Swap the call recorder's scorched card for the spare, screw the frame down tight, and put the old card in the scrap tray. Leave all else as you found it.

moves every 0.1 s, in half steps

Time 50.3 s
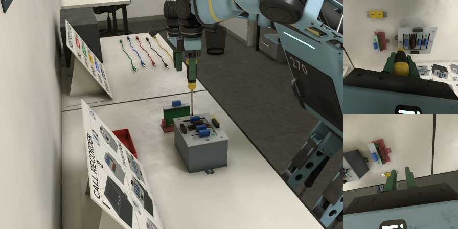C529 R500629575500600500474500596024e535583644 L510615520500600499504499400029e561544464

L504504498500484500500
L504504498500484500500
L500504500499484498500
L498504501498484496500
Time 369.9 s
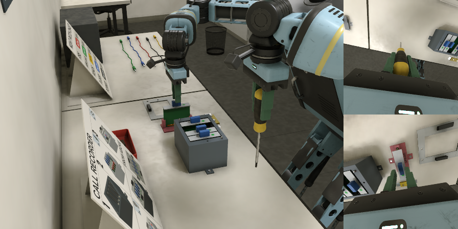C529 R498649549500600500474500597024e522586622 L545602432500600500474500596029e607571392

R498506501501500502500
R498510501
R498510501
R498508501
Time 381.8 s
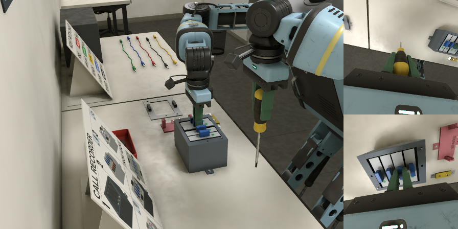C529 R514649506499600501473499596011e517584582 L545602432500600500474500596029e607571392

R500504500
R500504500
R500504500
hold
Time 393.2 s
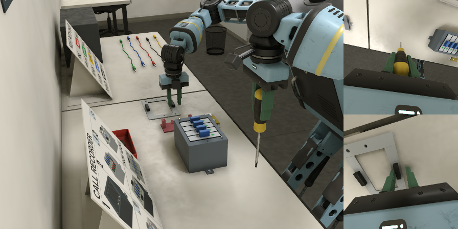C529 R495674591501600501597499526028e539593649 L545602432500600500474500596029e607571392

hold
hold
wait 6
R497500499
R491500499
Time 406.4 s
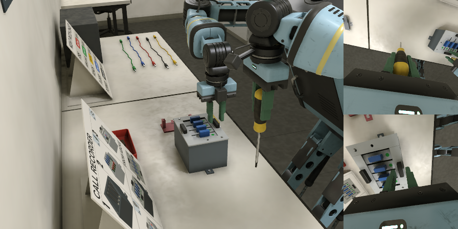C529 R528645506501600500596499528026e518579582 L545602432500600500474500596029e607570392

R497462523499482498500
R499478533500474500500
R502492536500470500500
R502500536500470500492
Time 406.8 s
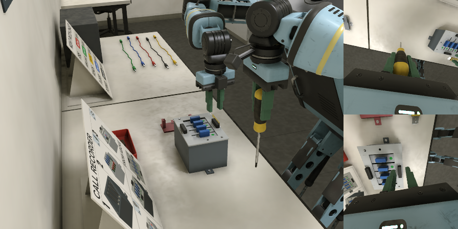C529 R528639511501600500591499542026e518577589 L545602432500600500474500596029e607570392

R504504535500470500500
R504504535500470500500
R504504535500470500500
R504504535500470500500
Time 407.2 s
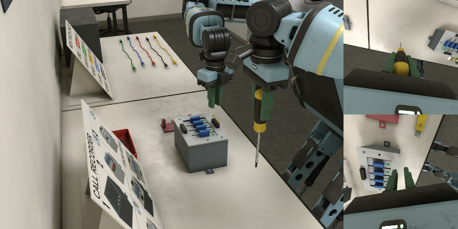C529 R529640519501600500578500562018e517578597 L545602432500600500474500596029e607570392

R504504535502470499500
R502502536502470499500
R504502535500470500500e504496535
R505500537500470500500
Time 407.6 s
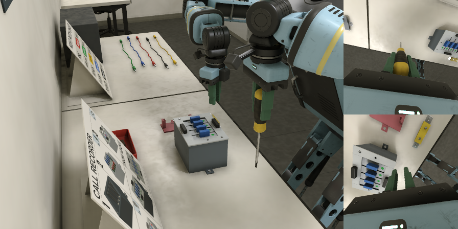C529 R530640528500600500559500580018e518578604 L545602432500600500474500596029e607570392

R503502538500470500500
R502502536500470500500
R505504537502470499500
R505504537500470500500
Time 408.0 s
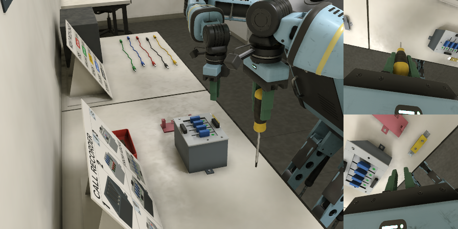C529 R531641536500600500539499592018e520578612 L545601432500600500474500596029e607570393

R505504537500470500500
R502502536500470500500
R502502536500470500500
R505502537500470500500
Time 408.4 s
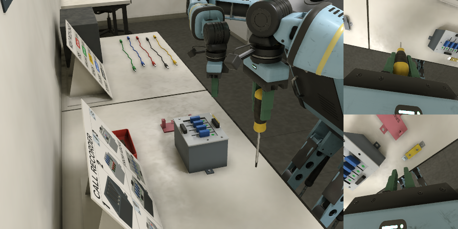C529 R531641543500600500519500598018e522580621 L545602432500600500474500596029e607570393

R505504537502470499500e515496535
R501506534502470499500
R501518532500470500500
R504534529500474500500
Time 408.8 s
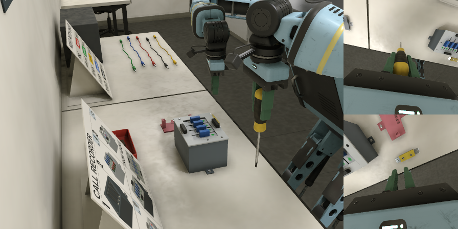C529 R532643551500600500496500600018e526580629 L545601432500600500474500596029e607569393

R503548516500480500500
R500560504500486500500
R498566501500490500500
R498564501500490500500
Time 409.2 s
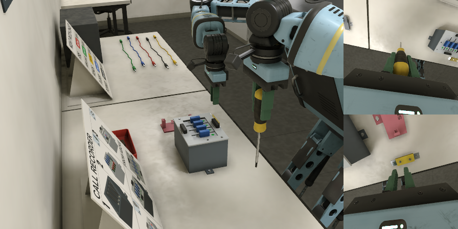C529 R532656554500600500481500598018e526588630 L545602432500600500474500596029e607569392

R500560500500490500500e496526491
R502556499500492500500
R501544497500494500500
R499530498500496500500
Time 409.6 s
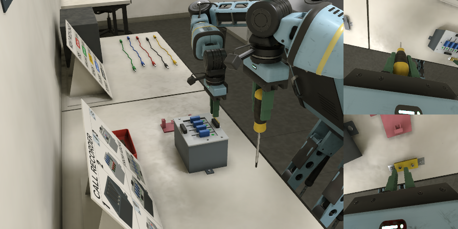C529 R533668554501600501474499597018e525593628 L545602432500600500474500596029e607570393

R499516498
R500504500
hold
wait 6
R500500500500502500500
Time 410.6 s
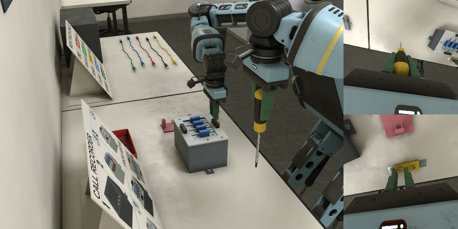C529 R533670554501600501474500597018e525594628 L545602432500600500474500596029e607570393

R500500500500506500500
R500500500500514500500
R500502500498520501500
R500502500499524503500
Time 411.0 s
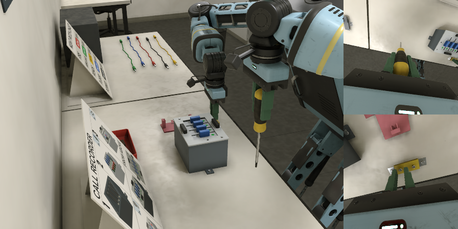C529 R532670554501600500483500599018e526595628 L545602432500600500474500596029e607570393

R503502501501528502500
R502502499500530500500
R500502500500530500500
R500502500500530500500e500500500
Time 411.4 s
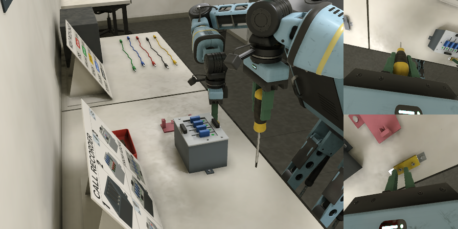C529 R533671554500600500505500600018e526596629 L545602432500600500474500596029e607570393

R502502499500530500500
R500502500500530500500
R501504502500528500500
R501502502500528500500
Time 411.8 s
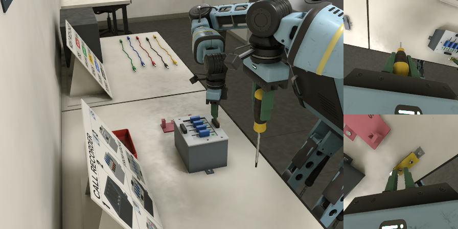C529 R533671554500600500528500596018e526597629 L545602432500600500474500596029e607570393

R502502499500530500500
R500502500500530500500
R500502500500530500500
R500502500500530500500
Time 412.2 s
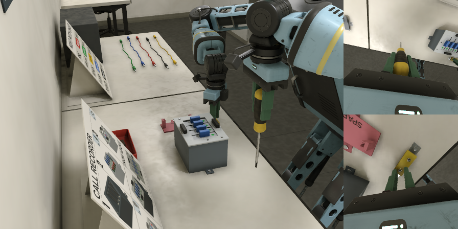C529 R533672554500600500547500588018e527599629 L545602432500600500474500596029e607570393

R500504500500530500500
R500504500500526500500e499500498
R500506500500518500500
R499506498500510500500
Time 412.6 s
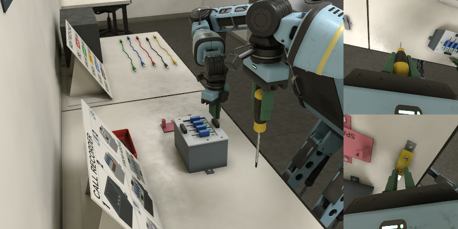C529 R533673554500600501565499576018e527600629 L545602432500600500474500596029e607570393

R502504499
R502502499
R500502500
hold
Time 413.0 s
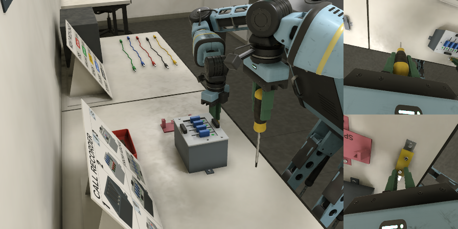C529 R533673554500600501566499575018e527600629 L545602432500600500474500596029e607570393

hold
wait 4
R500500500500500500494
hold
R500500500500500500496
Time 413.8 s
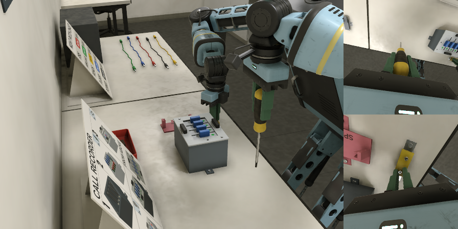C529 R533673554500600501566499575008e527600629 L545602432500600500474500596029e607570393

hold
R500500500500500500497
hold
hold
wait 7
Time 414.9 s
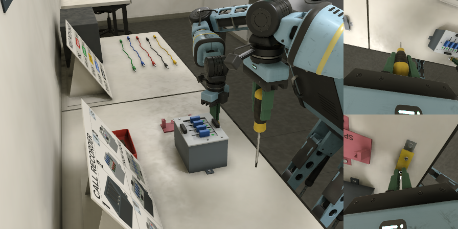C529 R533673554500600501566499575008e527600629 L545602432500600500474500596029e607570393

R500486500
R500472500
R501456502
R501444502500502500500
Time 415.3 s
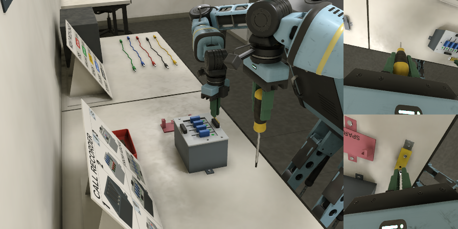C529 R533666554500600500566500575008e527597630 L545602432500600500474500596029e607570393

R501434502
R501426502
R500420500e499454503
R499420498
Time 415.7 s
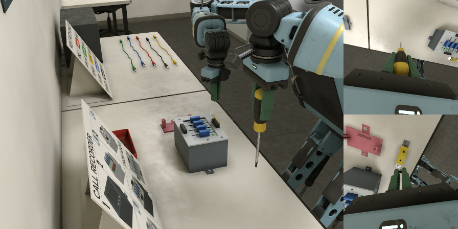C529 R533649554500600500567500574008e527589631 L545601432500600500474500596029e607570393

R501424491500500500500
R498432479
R492454456
R486482436
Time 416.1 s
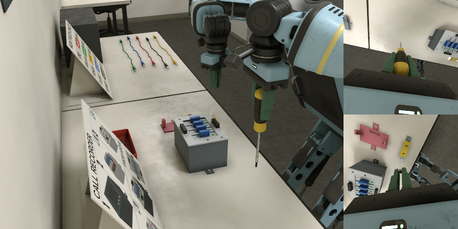C529 R532637547500600500567500574008e524582626 L546601432500600500474500596029e607570393

R483496425e472490423
R485500424
R487502423
R487502423
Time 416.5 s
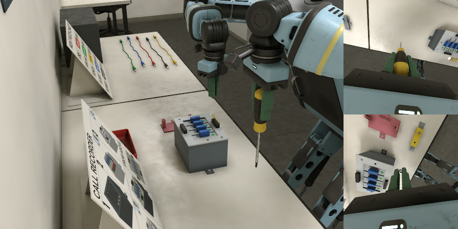C529 R529637532500600500567500574008e519581609 L545602432500600500474500596029e607570392

R487504423
R485504424
R485502424
R486500421
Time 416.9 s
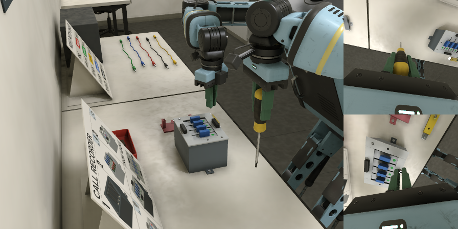C529 R525638513500600501567499574008e517582592 L545602432500600500474500596029e607570393

R488500420
R489500422
R487500423
R485502424
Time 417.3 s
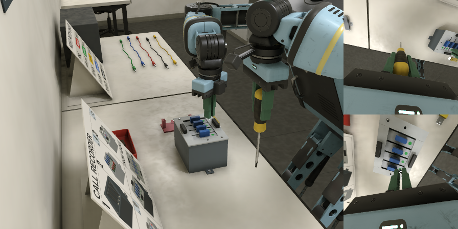C529 R523638498500600501567499574008e519583575 L545602432500600500474500596029e607570393

R486506430
R489508439
R494516461
R497522482
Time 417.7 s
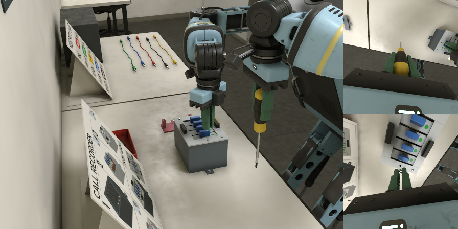C529 R520640485500600501567499574008e522584562 L545602432500600500474500596029e607570393

R498520494
R502514499
R503514501
R500514500
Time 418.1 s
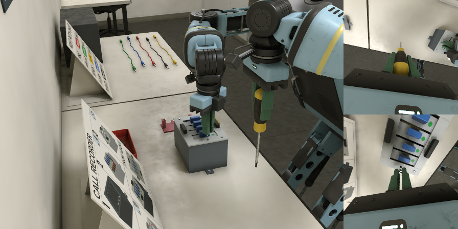C529 R520644484500600500567500574008e523586562 L545602432500600500474500596029e607570393

R498512501
R500508500
R500506500
R500504500
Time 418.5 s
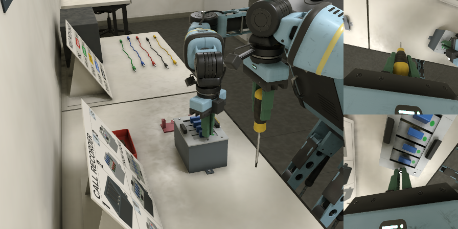C529 R520646484500600500567500574008e523587562 L545602432500600500474500596029e607570393

hold
hold
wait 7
R503502501e500492500
hold
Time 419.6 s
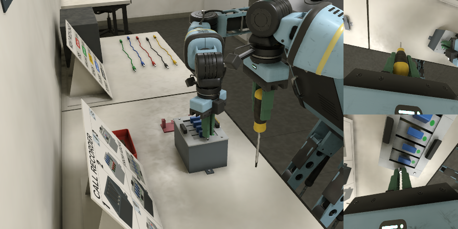C529 R521646484500600500567500574008e523587562 L545601432500600500474500596029e607570393

R501502502
R501506502
R500506500
R500504500
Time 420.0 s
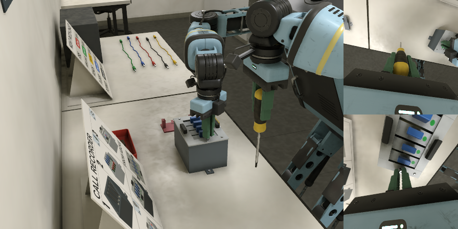C529 R521647485500600500567500574008e523587562 L545602432500600500474500596029e607570393

R500504500
hold
R500502500
R500502500
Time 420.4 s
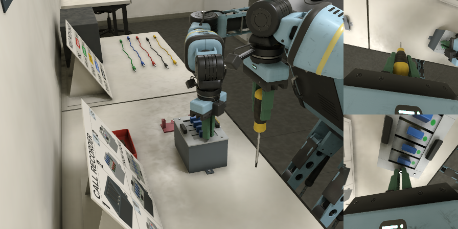C529 R521648485500600500567500574008e523587562 L545602432500600500474500596029e607570393

R500504500
hold
hold
R500502500
hold
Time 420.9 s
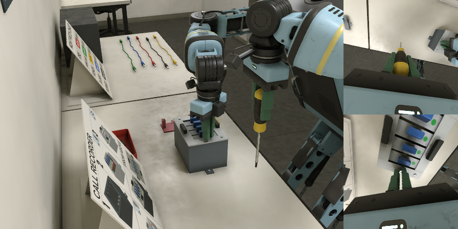C529 R521648485500600500567500574008e523587562 L545602432500600500474500596029e607570392

R500502500
hold
R502502499
R502502499
R500504500
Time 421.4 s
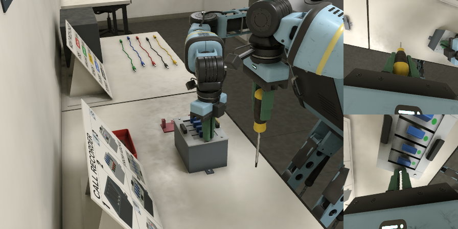C529 R521649485500600500567500574008e523588562 L545602432500600500474500596029e607570392

hold
R500500500
R501498502
hold
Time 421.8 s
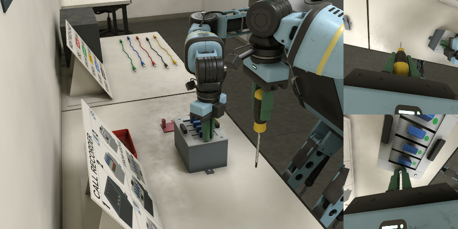C529 R521649484500600500567500574008e523588562 L545602432500600500474500596029e607570392

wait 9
R500500500
hold
R501500497
hold
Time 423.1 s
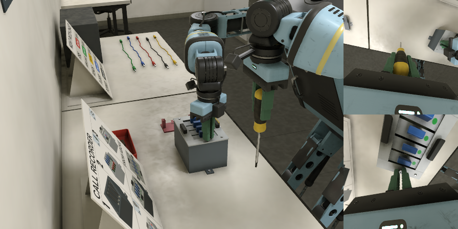C529 R521649484500600500567500574008e523588562 L545602432500600500474500596029e607570393

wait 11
R500502500
hold
hold
R502502499
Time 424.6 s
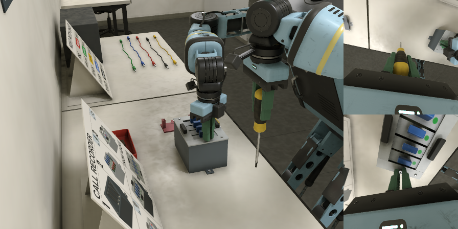C529 R521649484500600500567500574008e523588561 L545602432500600500474500596029e607570393

hold
R502502499500500500500
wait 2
R502500499
R502502499
hold
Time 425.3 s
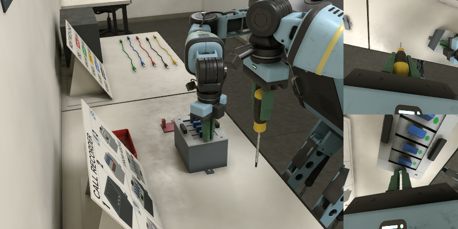C529 R521649484500600500567500574008e523588561 L545602432500600500474500596029e607570393

hold
R502504499
hold
R500500500
R502500499
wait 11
R500502500500510500500
R499504498500536500500
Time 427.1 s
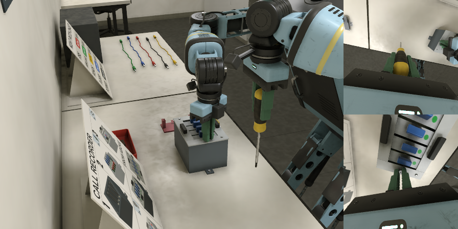C529 R521649484499600500572500570008e523588561 L545601432500600500474500596029e607570393

R499504498500560500500
R499504498499570498500
R500502500497570499500
R500502500498572501500
